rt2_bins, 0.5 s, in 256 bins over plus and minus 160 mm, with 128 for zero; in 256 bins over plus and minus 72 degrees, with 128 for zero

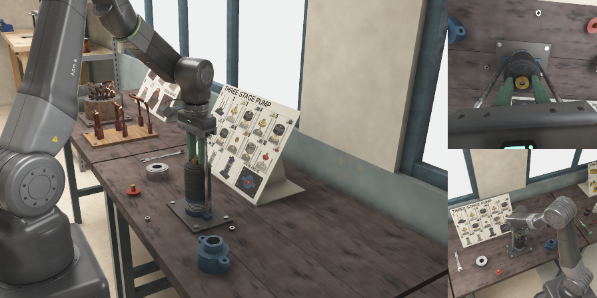R 493 154 174, 0 0 -100, -17 99 0, 33. Base. Camera 32 -769 606, 47 80 -37, 86 -51 0

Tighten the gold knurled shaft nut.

0 128 128 128 128 128 108 254 128 128 128
